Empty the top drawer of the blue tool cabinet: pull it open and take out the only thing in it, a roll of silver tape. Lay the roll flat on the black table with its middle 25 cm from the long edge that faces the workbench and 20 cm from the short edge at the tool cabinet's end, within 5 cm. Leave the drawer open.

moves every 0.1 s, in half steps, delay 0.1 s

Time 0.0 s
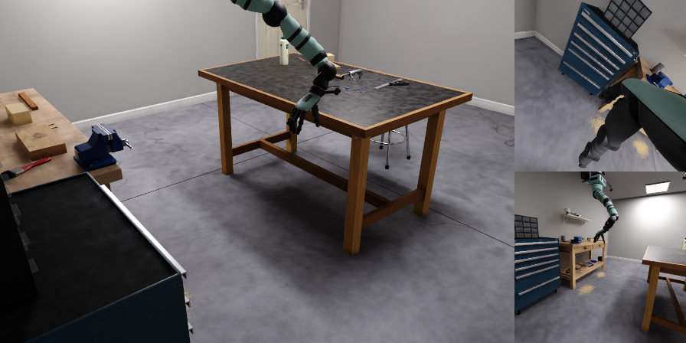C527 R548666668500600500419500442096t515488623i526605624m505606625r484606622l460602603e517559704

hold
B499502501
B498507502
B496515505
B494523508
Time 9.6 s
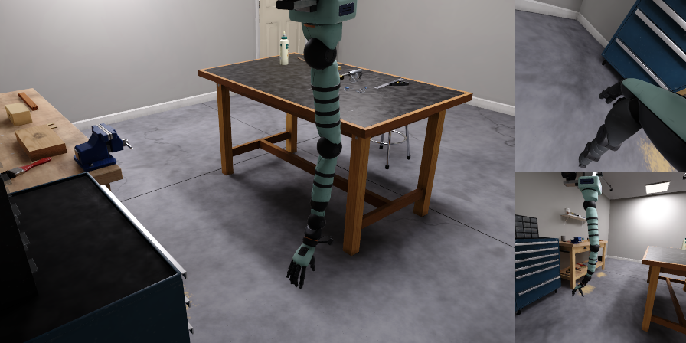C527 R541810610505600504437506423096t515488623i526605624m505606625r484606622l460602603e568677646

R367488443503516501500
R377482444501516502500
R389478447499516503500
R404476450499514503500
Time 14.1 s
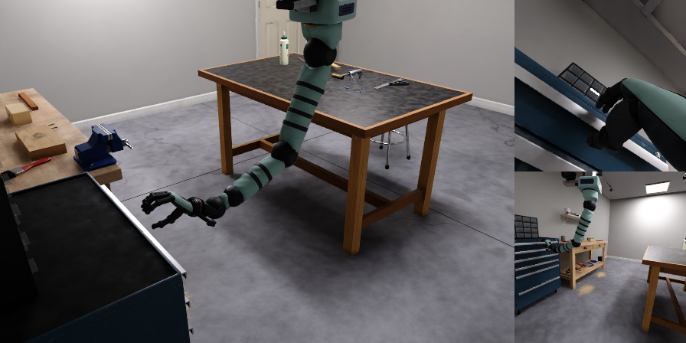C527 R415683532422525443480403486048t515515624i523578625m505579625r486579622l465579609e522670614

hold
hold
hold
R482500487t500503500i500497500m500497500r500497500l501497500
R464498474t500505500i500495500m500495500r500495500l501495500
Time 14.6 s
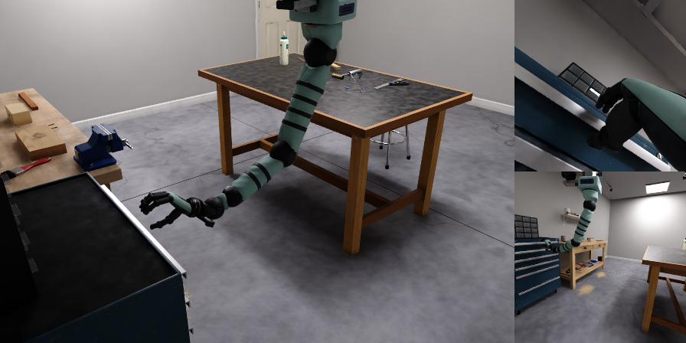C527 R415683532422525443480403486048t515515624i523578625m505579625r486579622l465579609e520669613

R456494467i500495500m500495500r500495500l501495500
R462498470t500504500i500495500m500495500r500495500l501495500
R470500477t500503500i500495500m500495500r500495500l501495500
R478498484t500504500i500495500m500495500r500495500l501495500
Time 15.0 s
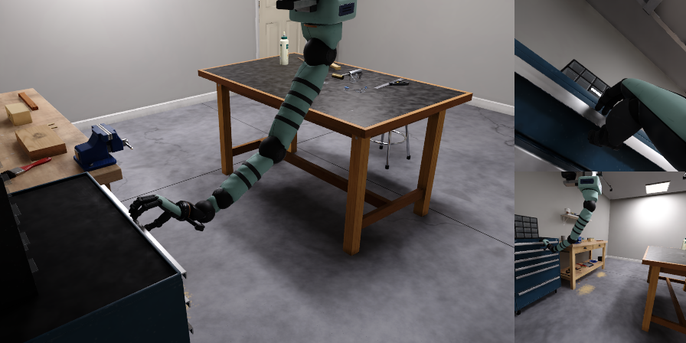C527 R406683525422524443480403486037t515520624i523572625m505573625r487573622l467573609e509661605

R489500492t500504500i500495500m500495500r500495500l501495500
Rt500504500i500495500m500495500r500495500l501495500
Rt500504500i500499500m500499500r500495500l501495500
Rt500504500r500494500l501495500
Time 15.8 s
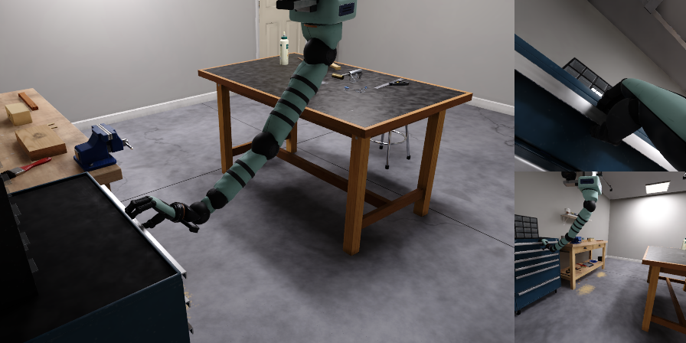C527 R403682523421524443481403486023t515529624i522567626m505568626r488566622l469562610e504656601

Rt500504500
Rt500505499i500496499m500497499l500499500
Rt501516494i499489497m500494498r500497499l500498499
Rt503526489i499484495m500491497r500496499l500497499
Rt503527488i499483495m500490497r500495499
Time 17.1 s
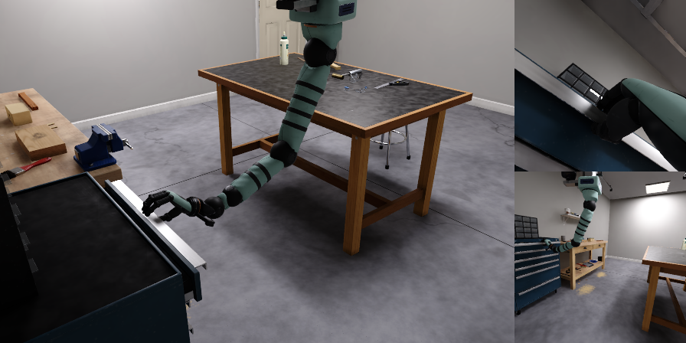C527 R417682533421524443481403486017t515534624i522565625m505566625r488565622l469562609e521670613

R589500562
R593500567
R596500568
R596500568
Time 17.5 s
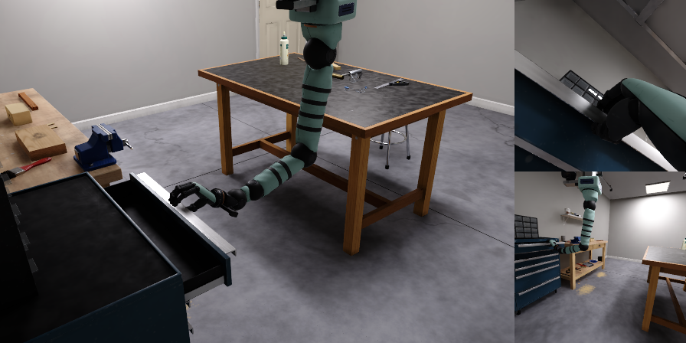C527 R436682547421524443481403486016t515534623i522565625m505566625r488565622l469562610e541678628

R591500568
R590500566
R590502566
R591502568
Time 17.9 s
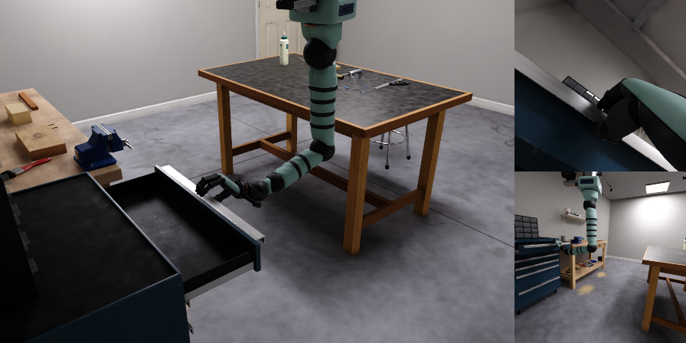C527 R455682561421524443481403486016t515534623i522565625m505566625r488565622l469562610e561678643

R588502565
R577502557
R561502545
R544502533
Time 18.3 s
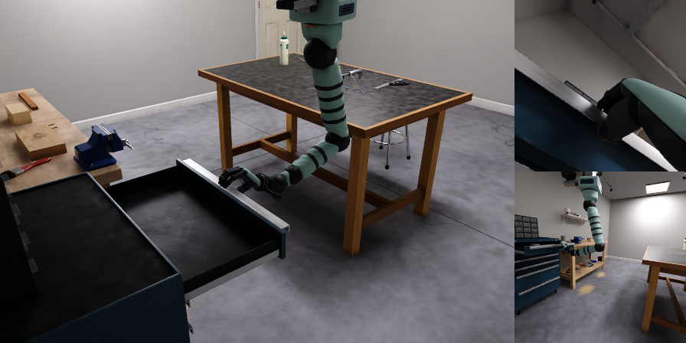C527 R472682573421523443482403486016t515535623i522566625m505566625r488565622l469562610e577674655

R533502524
R518502513
Rt503526489r500495499
hold
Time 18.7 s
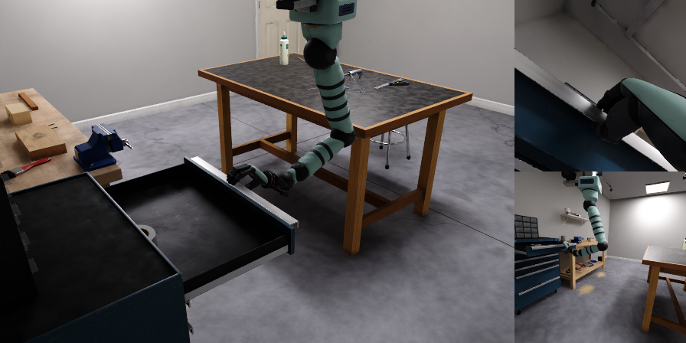C527 R477682577421523443482403486016t515535623i522566625m505566625r488565622l469562610e583671659

hold
R503502501t501513496i499492498m500496499r500498499l500499500
R500502500t501500500i500499500m500499500r500500499l500499500
Rt500499500i500501500m500501500r500501500l500501500
hold
Rt500500499i500501500m500501500r500501500l500501500
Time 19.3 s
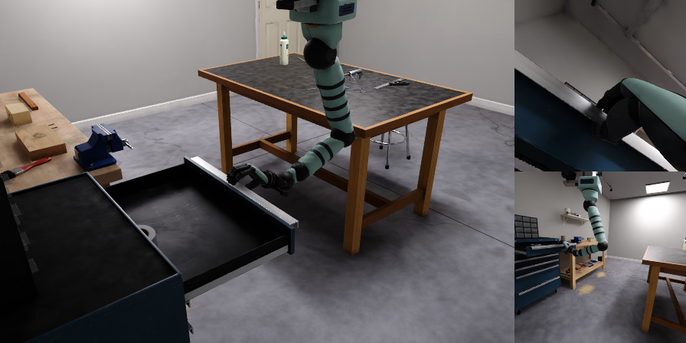C527 R477682577421524443481403486020t515533624i522567626m505567625r487566621l469563610e583671659

R502502499m500501500r500501500l500501500
R510500506503500496500t500495500i500504500m500505500r500505500l499505500
R521494514503500494500t500487501i501508500m500509500r499507500l498508500
R531480520506500490500t500483501i501511499m500511500r499510500l497514499
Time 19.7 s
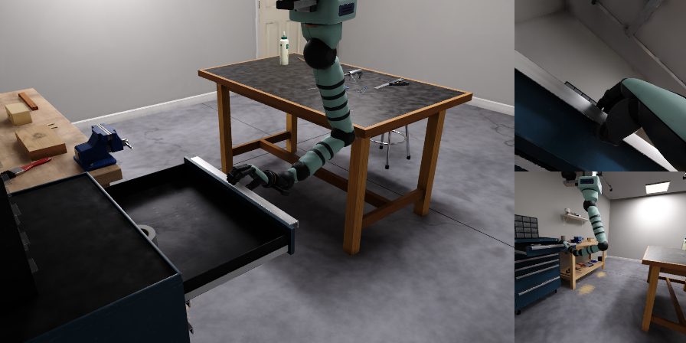C527 R478683578422525443480403485024t515531623i523570626m505570625r487569622l468565610e584671661

R529466521510500488500t500488501i501507500m500507500l498511500
R518450513513500482500i500502500m500502500
R505438502517500476500m500499500r500501500
R481436485518500475500
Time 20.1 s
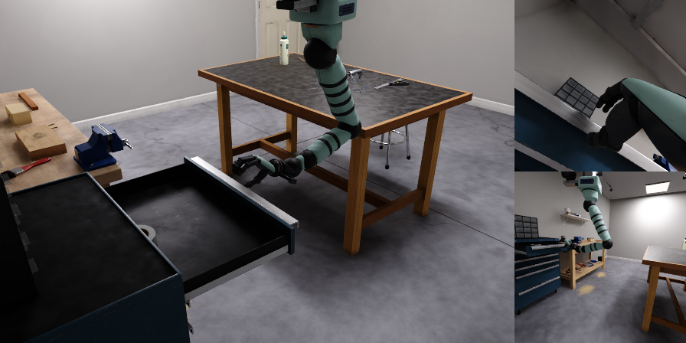C527 R484676581425538446470407478049t515515624i523579626m505580625r486578622l465579610e591665668

R458440467518500475500m500499500
R438454451518498477500
R427470441518498477500
R424480436516498478500
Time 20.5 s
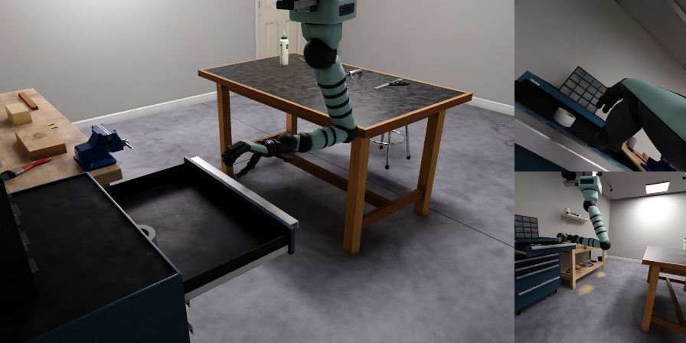C527 R476664575435558452453419465048t515515625i523578626m505579625r486579622l465579610e585670662

R426486430515496481500
R427494429515496481500
R430498426515498481500
R433500422515498481500
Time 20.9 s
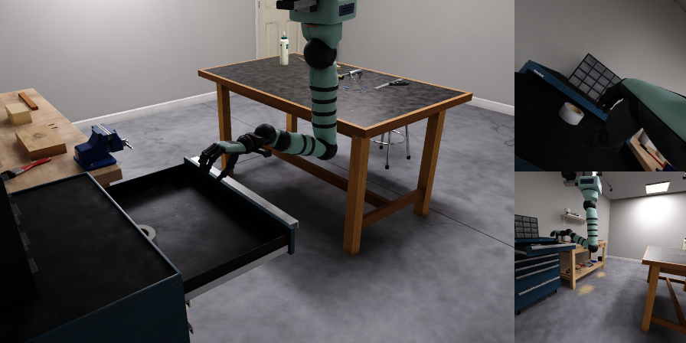C527 R459662560446573458442432455048t515515625i523578626m505579625r486579622l465579610e560679642

R437502427515496481500
R449502441513496486500
R465502459509498491500
R486502478
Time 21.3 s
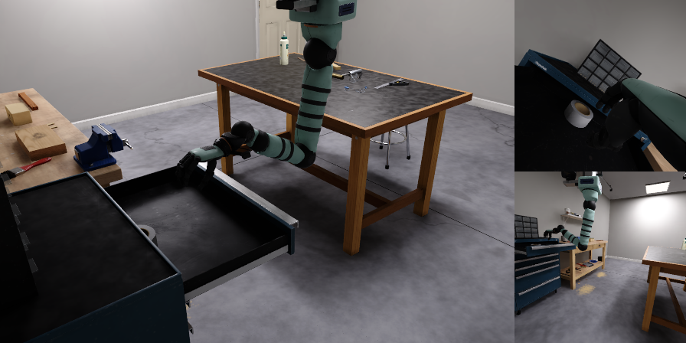C527 R446663545457584466435445447048t515515625i523578626m505579625r486579622l465579610e538677625

hold
R501502502
R501500502500500500500
R500500500
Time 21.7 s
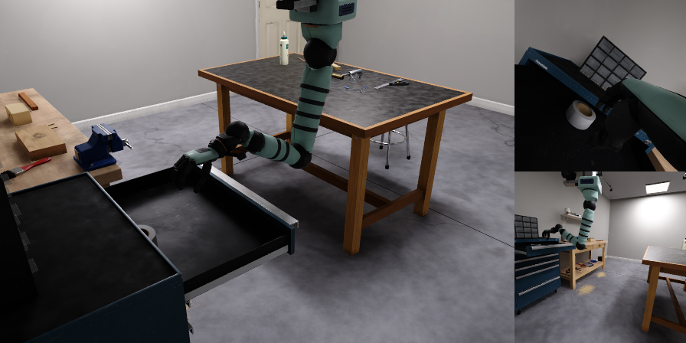C527 R444663542459585467434448446048t515515625i523578626m505579625r486579622l465579610e535676622

hold
Rt500497500i500504501m500501500r500499500
Rt500489501i501511501m500508501r501485494l501495500
Rt500480500i502520500m500518501r503467476l505475491
Rt500479499i502519499m500524500r502465457l508459471
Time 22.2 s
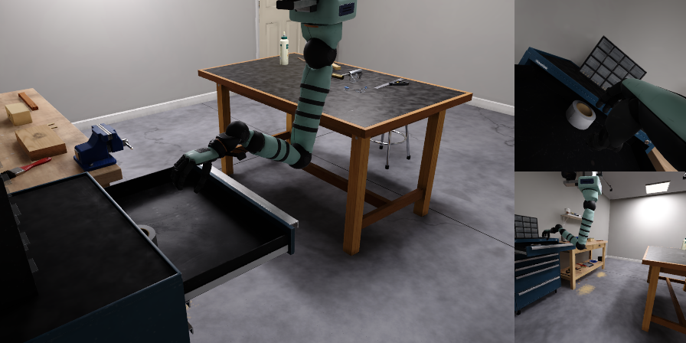C527 R444663542459585467434448446056t515511625i524583627m505581626r487574620l465578610e535676622

Rt500484498m500519499r501479455l506468455
Ri501507498r500494470l502486462
Rt500496499r500499490
Rr500501496l500500494
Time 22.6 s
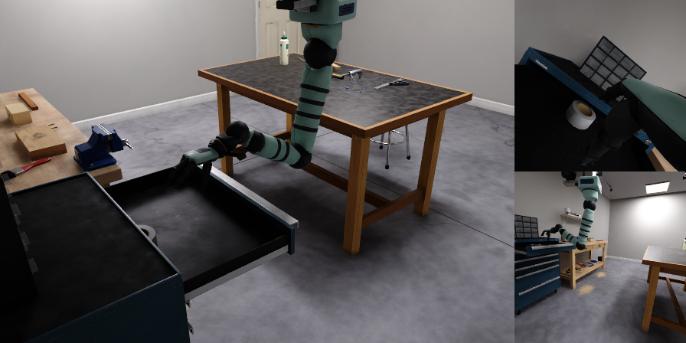C527 R444663542459585467434448446096t515489623i526603625m505605626r489539570l473537566e535676622

R497500499t500505501i500499500m500499500l500500497
R486504489503500496500t500510502i500497500m500495500
R470508477505500493500t500511501i499494500m500492500
R454512463509500491500t500510500i499494499m500490500
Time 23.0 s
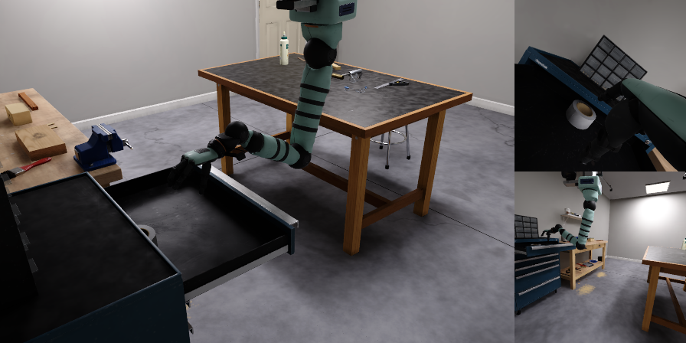C527 R443664541460586468434449445093t515493624i525598627m505604626r489540566l473537559e534675621

R443518455510500488500t500510500m500489500
R436524450511500486500t500510500i500495499m500489500
R436528450511500486500t500511500i499493500m500489500
R443530455510500488500t500511500i499491500m500489500
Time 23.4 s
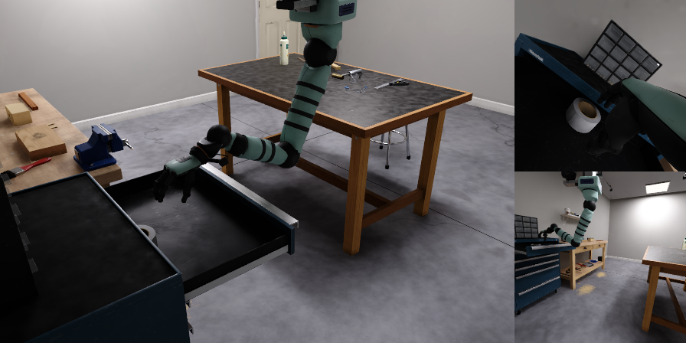C527 R431668532469591474429459442069t515506625i525591626m505591626r489540566l473537559e521669611

R452530464509500491500t500503500i499490500m500489500
R465526475507500492500t500502500i499491500m500495500
R478520484t500502500i500496500m500496500
R489514492502500499500i500497500
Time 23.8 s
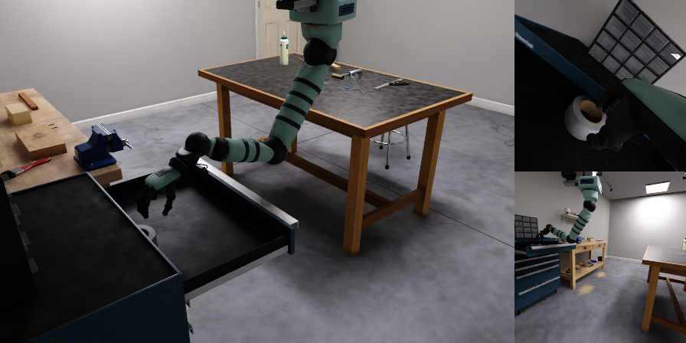C527 R420675524477595481426470440049t515514625i523579626m505578626r489540566l473537559e511661603

R497508495i500497499m500497499
R498500496t500508499i500494499m500495499r500500498l500501499
Rt500501500i500500499m500501500r500499500l500501500
Ri500502500m500502500l500500501
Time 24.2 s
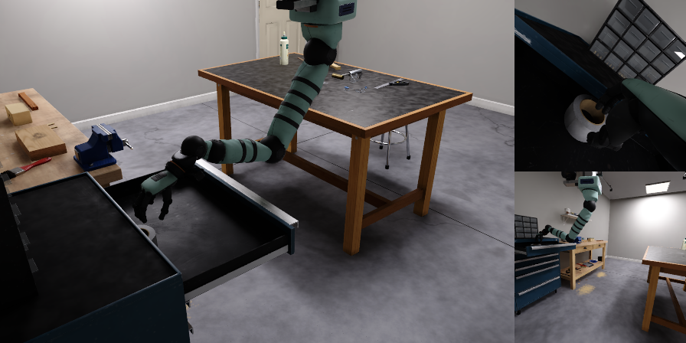C527 R419676522477596482426471439041t515518625i523574625m505575625r489540566l473537559e509660601

Rr500500501
R499502498t500501500i500499501m500498500
R495514494503500496500t500503499i500499500m500499500
R489528492504500495500t501510498i500496499m500496499r500500498l500500498
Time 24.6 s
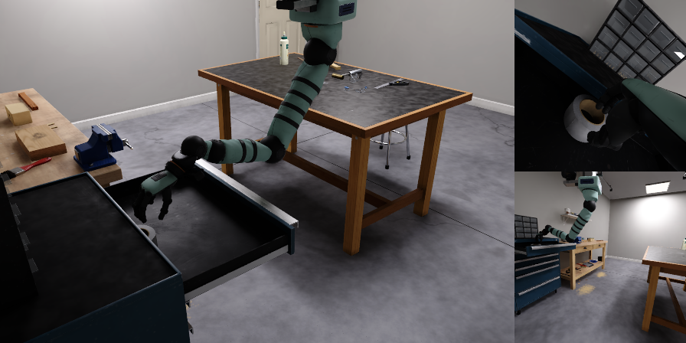C527 R419677522477596481426470439043t515518625i523576625m505576625r489540566l473537560e509660601

R489538492504500495500t500501500i500499500m500500501r500499500l500500499
R493544495503502494500t500504500i500498500m500498500r500500499
R495536496504502495500t499496501i500500501m500500501r500500501l500500501
R497528499503500496500
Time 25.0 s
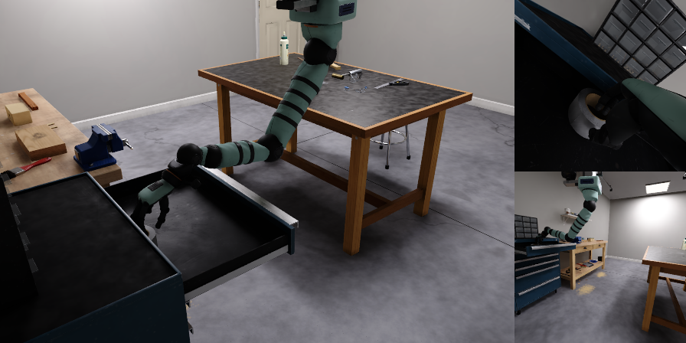C527 R417685521481597485425476439036t515523624i523573625m505574625r489540565l473537559e507658600

R500522500i500501500
R499516503502500499500
Rt500499500
hold
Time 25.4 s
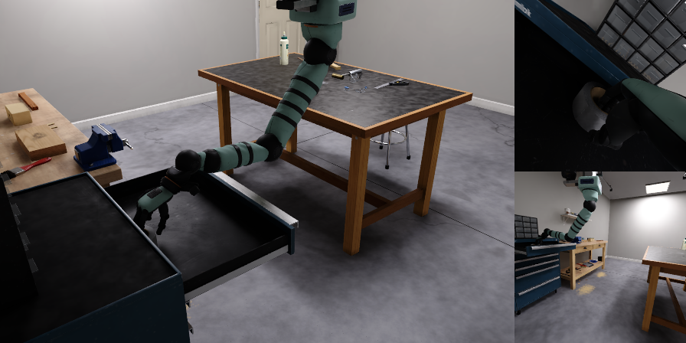C527 R417690521483598486424478438038t515521624i523573625m505574626r489540566l473537559e507657599

R500500500
hold
Rt500502500i500499500m500497499
R500506500t500505500i500495500m500494499
R501510497
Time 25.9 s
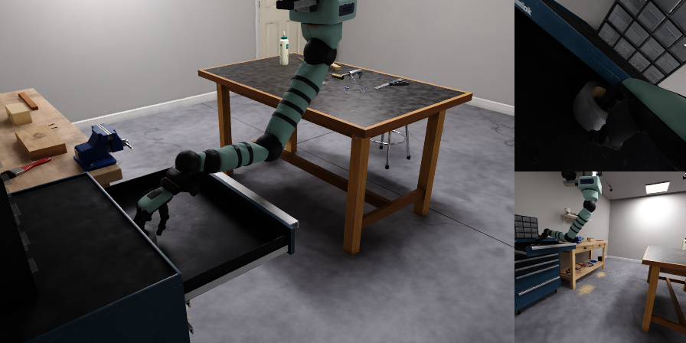C527 R416690521483598487424478438036t515521624i523573625m505572625r489540566l473537559e507657599

R502508499t500505500i500495500m500496500
R500502500t500504500i500495500m500496500
Rt500504500i500495500m500496500
Rt500504500i500495500m500496500
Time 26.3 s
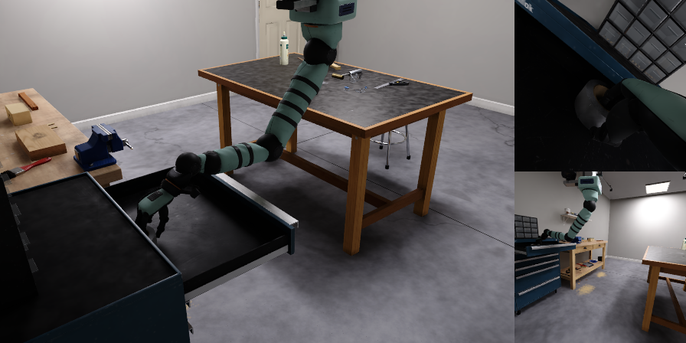C527 R417691521483598487424478438024t515527624i522566625m505566625r489540566l473537559e507657599

Rt500504500i500495500m500501500
Rt500504500i500495500
Rt500501500i500499500m500499500
Rt501510497i500495498m500494498r500500499l500500499
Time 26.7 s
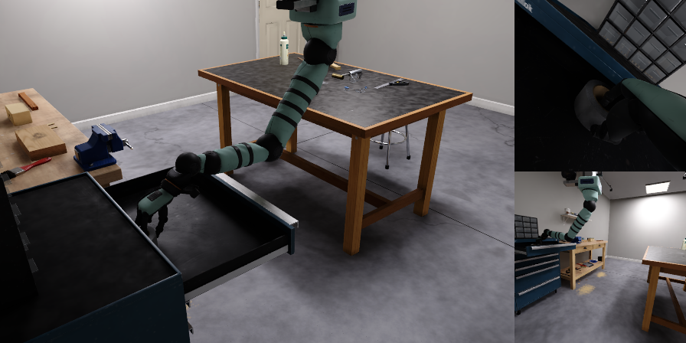C527 R417691521483598487424478438019t515530625i522562626m505566625r489540566l473537559e507657599

Rt502520493i499490496m500489496r500500497l500500497
Rt503527489i499486495m500487495
Rt503525490r500500497l500500497
Rt503519493i499489496m500490496r500500497l500500498
